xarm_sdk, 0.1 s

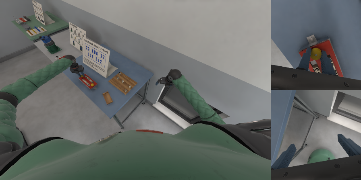R 583 -309 107, 28 8 -96, -18 -98 -13, 110. L 834 505 46, 0 0 -100, 11 -99 0, 25. Base. Camera 130 -5 798, 52 -5 -85, -10 -99 0
right.set_servo_cartesian([583.4, -308.9, 107.3, -172.1, -14.8, -12.3])
right.set_gripper_position(850)
left.set_servo_cartesian([833.8, 505.2, 46.2, -179.9, 0.0, 6.5])
left.set_gripper_position(196)
base.move(0.0, 0.0, 0.0)

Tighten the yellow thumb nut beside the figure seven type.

right.set_servo_cartesian([583.5, -308.7, 107.3, -172.0, -14.8, -12.4])
left.set_servo_cartesian([833.8, 505.2, 46.2, -179.9, 0.1, 6.6])
left.set_gripper_position(311)
